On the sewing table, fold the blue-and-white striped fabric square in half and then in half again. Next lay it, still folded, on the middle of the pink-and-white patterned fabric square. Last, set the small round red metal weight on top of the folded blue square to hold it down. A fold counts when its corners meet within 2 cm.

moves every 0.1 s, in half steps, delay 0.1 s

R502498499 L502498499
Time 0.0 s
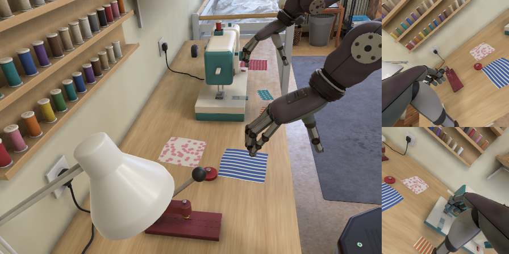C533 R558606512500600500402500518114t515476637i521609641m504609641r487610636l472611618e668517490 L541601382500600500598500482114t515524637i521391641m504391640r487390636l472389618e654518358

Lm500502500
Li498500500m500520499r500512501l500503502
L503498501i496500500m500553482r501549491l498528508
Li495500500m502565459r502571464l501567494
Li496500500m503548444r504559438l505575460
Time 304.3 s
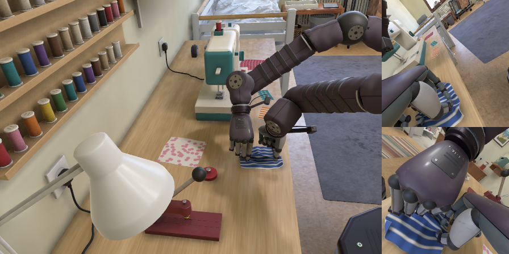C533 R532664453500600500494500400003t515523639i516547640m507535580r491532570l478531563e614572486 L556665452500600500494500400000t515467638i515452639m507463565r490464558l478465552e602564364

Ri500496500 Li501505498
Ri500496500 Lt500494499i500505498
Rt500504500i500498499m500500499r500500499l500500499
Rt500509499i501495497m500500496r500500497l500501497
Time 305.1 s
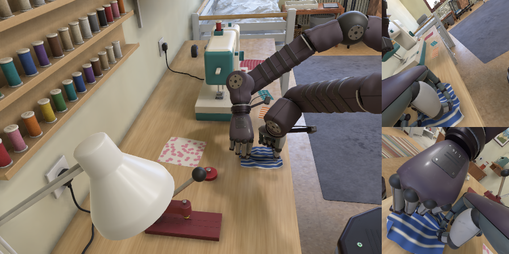C533 R532664453500600500494500400000t515526639i516541639m507536576r491532566l478532559e614572486 L556664452500600500494500400000t515467639i516452639m507463565r490464558l478465552e602564364

Rm500500496r500501497l500501497 Lt500493498
Rm500500496r500501497l500501497 Lt500493498i501507497
Ri501494497m500500496r500501497
Rm500500496r500501497l500501497
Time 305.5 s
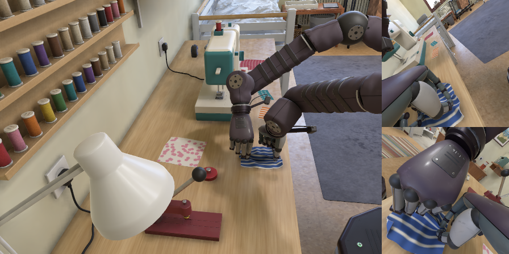C533 R532664453500600500494500400000t515527639i516541639m507536571r491534561l478534555e614572486 L556664452500600500494500400000t515467639i516452639m507463565r490464558l478465552e602564364

R504496499m500501496r500501497 L504496499
R504484499r500501498l499501498 L504486499
R503474497m500501497r500502499 L503474497
R503464495t501509498 L503466495
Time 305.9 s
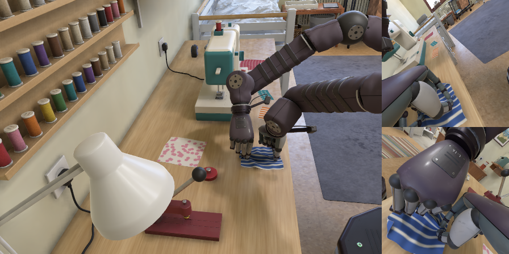C533 R532663453500600500494500400000t515527639i516541639m507537567r491535558l477535553e615571486 L556663452500600500494500400000t515466639i516452639m507463565r490464558l478465552e602563363

R501460491496500501500 L501462491496498501500
R501460489490500501500 L501462489490498501500
R501470491490500501500 L502470493490500501500
L501482496
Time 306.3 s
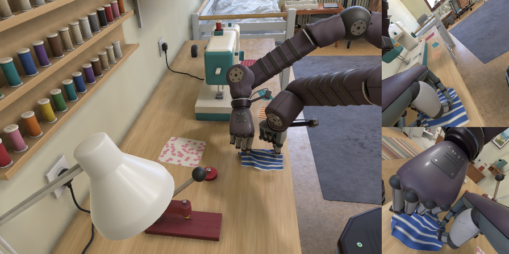C533 R532657451500600497494497400000t515527639i516541639m507538565r491537558l477535552e616568486 L556657450499600497494497400000t515466639i516452639m507463565r490464558l478465552e605558364

hold
hold
hold
R503498501
R502496499498500501500 L502496499496500499500
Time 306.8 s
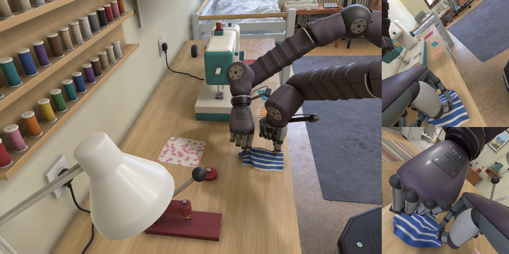C533 R532656451500600495494495400000t515527639i516541639m507538565r491537558l477535552e616568486 L556656449499600495494495400000t515466639i516452639m507463565r490464558l478465552e605558364

R503486495488500502500e500506519 L503484495487500500500
R501476491479500500500e499512530 L501472491480500502500
R503470489469500502500 L502464487472500503500
R501466485463500503500 L501462485463500503500
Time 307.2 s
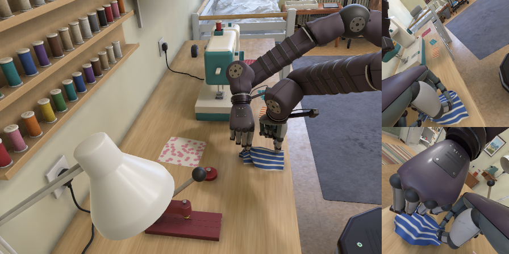C533 R532652449499599485494485401000t515527639i516542639m507538565r491537558l477535552e616568490 L556652447499599485494485401000t515466639i516452639m507463565r490464558l478465552e607553368

R500468481461500502500 L500460481461500502500
R500470479461500502500 L500462481459500503500
R501478483461500502500 L501470483461500502500
R502484487465500503500 L501478489465500503500
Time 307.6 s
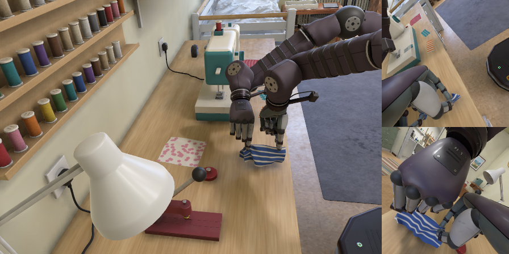C533 R531647444498593463494462407000t515527639i516542639m507538565r491537558l477535552e616571496 L555646443498593462494462408000t515466639i516452639m507463565r490464558l478465552e609548377

R502490493477500501500 L502488493478500503500
hold
R502496499496500501500 L501498497496500501500
L502498499
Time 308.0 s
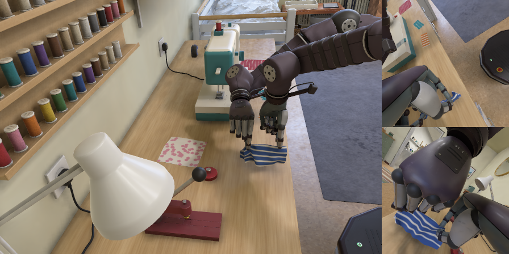C533 R531646443497588453495453412000t515527639i516542639m507538565r491537558l477535552e616573498 L555644442497588453495453412000t515466639i516452639m507463565r490464558l478465552e609547381

hold
hold
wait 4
R503498495 L503498495
R501500477 L502500479
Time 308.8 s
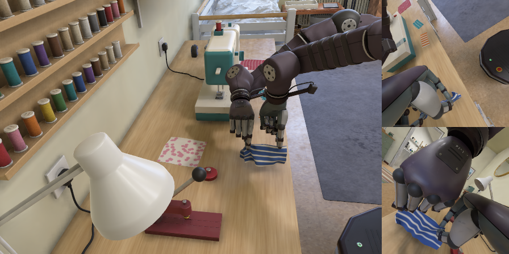C533 R531646443497588453495453412000t515527639i516542639m507538565r491537558l477535552e616573498 L555644442497588453495453412000t515466639i516452639m507463565r490464558l478465552e609547381

R500500454 L499500456
R498502429 L496502430
R495504413 L493504414
R495506407 L495508407e511496442
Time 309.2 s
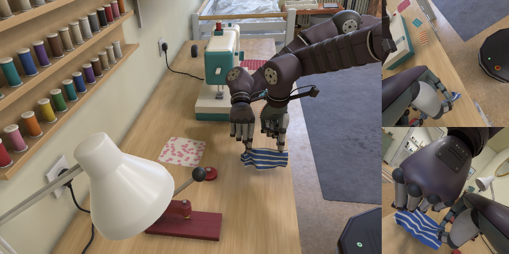C533 R531646435497588453495453412000t515527639i516542639m507538565r491537558l477535552e614574493 L555645434497588453495453412000t515466639i516452639m507463565r490464558l478465552e611545375

R495508413 L495512413
R498510434 L498514434
R499512456 L499514456
R500514485 L500516485
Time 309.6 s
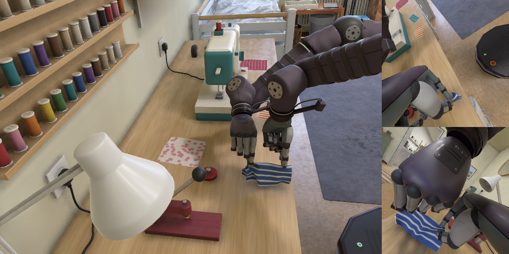C533 R530648421497588453495453412000t515527639i516542639m507538565r491537558l477535552e613577487 L554647420497588453495453412000t515466639i516452639m507463565r490464558l478465552e613544367

R498516507 L499522509
R494516527 L495524531
R491518538 L491524543
R489516545 L489522550
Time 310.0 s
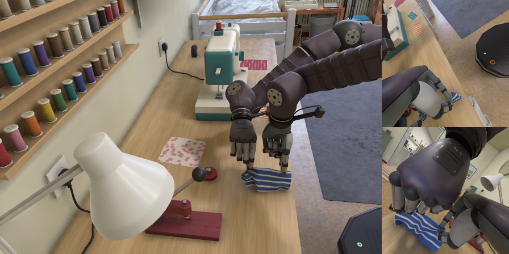C533 R529651422497588453495453412000t515527639i516542639m507538565r491537558l477535552e612580487 L553651421497588453495453412000t515466639i516452639m507463565r490464558l478465552e610547370

R486514549 L487520552
R487512550 L486516555
R489512545 L487514552
R494508533 L493508536
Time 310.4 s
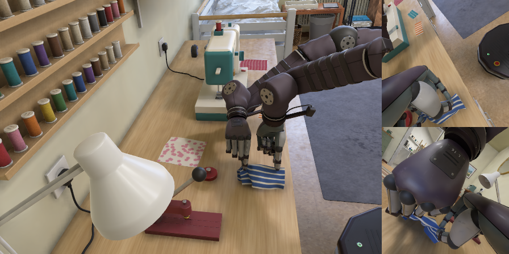C533 R526654430497588453495453412000t515527639i516542639m507538565r491537558l477535552e611585490 L550655430497588453495453412000t515466639i516452639m507463565r490464558l478465552e606552377

hold
hold
L503498501
hold
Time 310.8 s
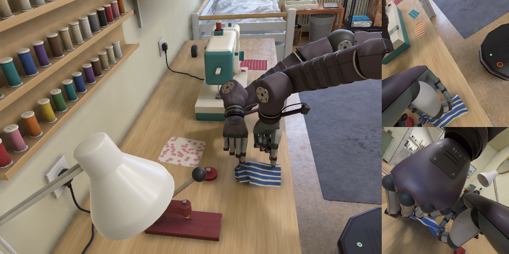C533 R525655433497588453495453412000t515527639i516542639m507538565r491537558l477535552e611587490 L549655434497588453495453412000t515466639i516452639m507463565r490464558l478465552e605553379

hold
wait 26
R508498512 L507500515
R514498525e505492523 L513502527
R520502536 L519504540
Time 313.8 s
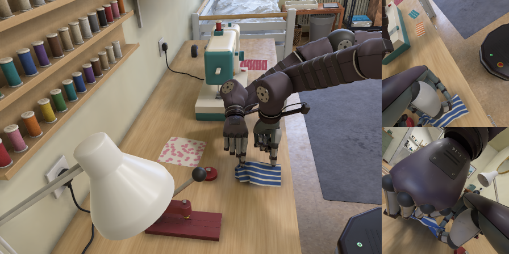C533 R526655435497588453495453412000t515527639i516542639m507538565r491537558l477535552e612585492 L550656436497588453495453412000t515466639i516452639m507463565r490464558l478465552e605553380

R523506539 L522506543
R522512537 L523510545
R520518536 L520516544
R515524535 L517520541
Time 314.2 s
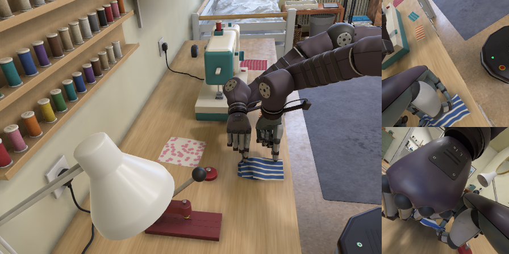C533 R529657442497588453495453412000t515527639i516542639m507538565r491537558l477535552e613583497 L553658443497588453495453412000t515466639i516452639m507463565r490464558l478465552e605554385

R512526530 L512524536
R510524524 L509524529
R506520519 L505522523
R504512511 L504512513
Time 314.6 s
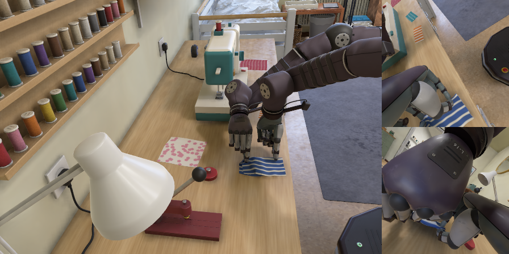C533 R531662446497588453495453412000t515527639i516542639m507538565r491537558l477535552e613584499 L555662449497588453495453412000t515466639i516452639m507463565r490464558l478465552e603556389

L502506508
R503500501
hold
hold
R502496499t501508498i501495498m500500501r500499500 L501496497t500494498i500505498m500500501r501500501l500500501
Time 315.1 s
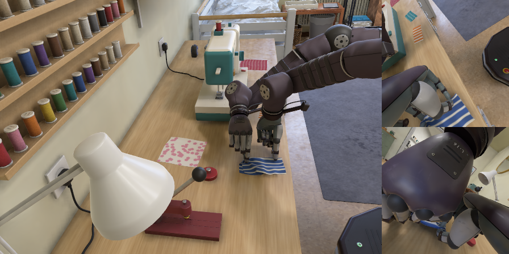C533 R531663447497588453495453412000t515527639i516542639m507538565r491537558l477535552e613585499 L555663450497588453495453412000t515466639i516452639m507463565r490464558l478465552e603557390

R503492501502500499500t500503499i500505500m500499502r500497505l501498504 L502492499502500499500t500500499i500499500m500500504r501502505l500502504
R502484508508500499500t500498500i499515501m500498508r500497509l500499507 L505482503508500499500t500507501i500491501m500502510r501503509l500502505
R502476514516500499500t500496501i499518502m500498512r500499509l501497509 L506472506516500499500t500509501i500489501m500502508r500501508l501504508
R503466522525500498500t500495501i499514502r500499507 L507460508525500498500r500501507l500502507
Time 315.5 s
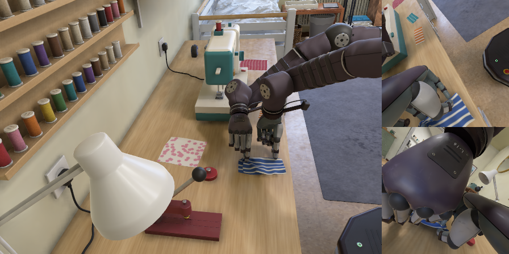C533 R531661449497590457495457410004t515526639i515555640m507535573r491533566l477533559e613582499 L555661451497590457495457410002t515472639i515444640m507465574r491467566l478468558e604556388

R505460523531500498500m499500506r500499504 L508454506531500498500t500504500m500500503r500501504
R505452522537500499500i500501500l500500501 L512444498537500497500m500500506
R504444513539500498500t500496500i500504500 L516436484539500498500r500501501
R502444508529500499500t500486500i500514500m500500501 L515430449528500497500e528476399
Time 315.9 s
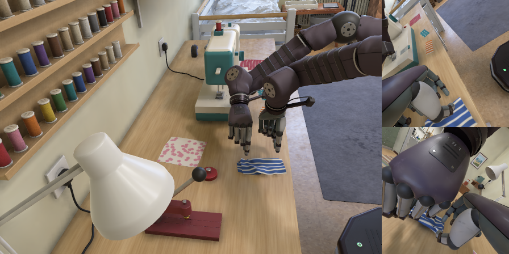C533 R531654453498597476494476403010t515523640i515561641m506535579r491532570l478532562e616571495 L557652452498597476494476403008t515475639i515440640m507465579r491468570l478469562e606552376

R503452503516502499500 L511430417517496501500
R504468501506508498500 L507442412515482508500
R505482496503516497500 L503456430521464514500
R511490494503528497500e521458506 L501470445528452521500
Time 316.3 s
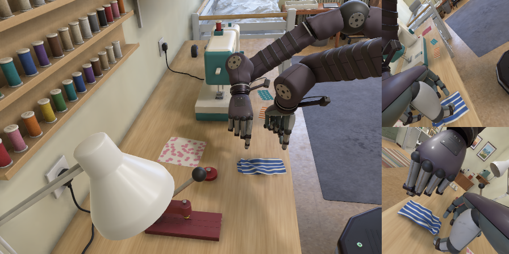C533 R532647454499599483490483402030t515510640i515575641m506535580r491532570l478532563e618564492 L558642439495599488504488401008t515475639i515440640m507465580r491468570l478469562e616543360

R515492493503540497500 L501478451530448522500
R518490492503552497500 L502484453531448524500
R522490489505560496500 L505488456531448524500
R523492486506566494500 L503494457533448523500
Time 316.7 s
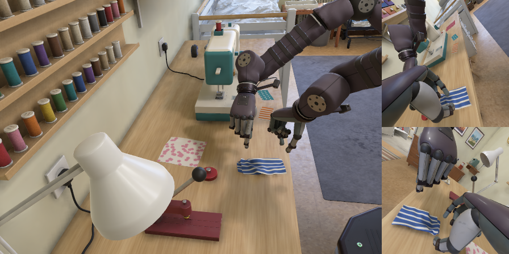C533 R534646453497599486462486409030t515510640i515575641m506535580r491532570l478532563e624553493 L557639432483599502535508407008t515475639i515440640m507465580r491468570l478469562e630531358

R523496486506568494500 L503496457533446525500
R521500487506570494500 L501502456531446526500
R522502489507568496500 L498510454529446526500
R520506489507562496500e528470508 L499518456526450523500
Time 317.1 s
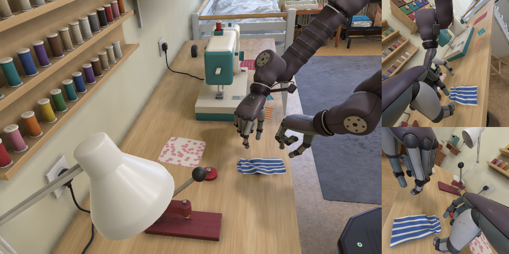C533 R537646451496599491428491432030t515510640i515575641m506535580r491532570l478532563e632542492 L557639425467593514559532426008t515475639i515440640m507465580r491468570l478469562e637524366

R520510489507556496500e517490534 L500524462524454522500
R520514491506556494500e503516568 L502528466523456520500e457524510
R520514491506560494500e495528571 L502534466524454522500
R518512492507562496500 L501538464526452523500
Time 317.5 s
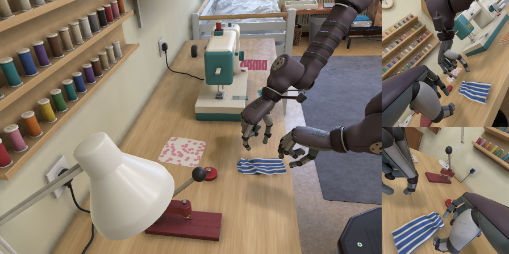C533 R541649449498600495408496461030t515510640i515575641m506535580r491532570l478532563e634543500 L556644419451586516572550451008t515475639i515440640m507465580r491468570l478469562e631527368

R517514488508562498500 L504542465526452521500
R516514491506556498500 L502540468525456519500
R514514491505546496500 L502534474520464517500
R509512495503532497500 L503524482515474514500
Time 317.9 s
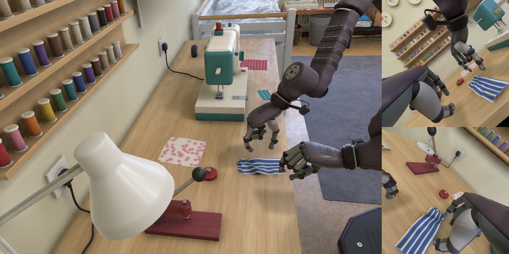C533 R543651448499600499400499494030t515510640i515575641m506535580r491532570l478532563e632545500 L555650413438577513574564480008t515475639i515440640m507465580r491468570l478469562e618538372

R507506496503518497500 L501512491
R504500499502508499500
L502500499
R503498501
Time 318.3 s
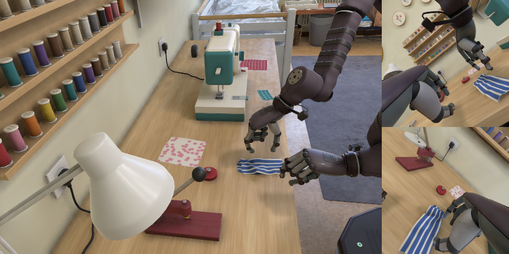C533 R544652447500600500400500503030t515510640i515575641m506535580r491532570l478532563e631545498 L555652411434574512573567487008t515475639i515440640m507465580r491468570l478469562e614542373

hold
R499500498t500501500i500499500 L503500501501500504500
R496504493 L505502503504500511500
R491508484500502500500 L510506505505500522500
R484512476500504500500 L514510506506500532500
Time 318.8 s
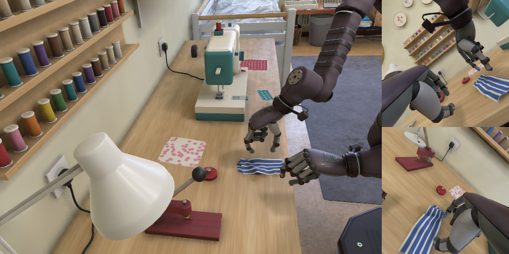C533 R543653447500600500400500503029t515510640i515574641m506535580r491532570l478532563e630546497 L555652412431572513570570487008t515475639i515440640m507465580r491468570l478469562e611545374

R480514471 L517512507506500540500
R480516471500504500500 L519512507508500544500
R483514474500504500500 L519518507508500537500e445606505
R488508481 L517518507506500525500e462604428
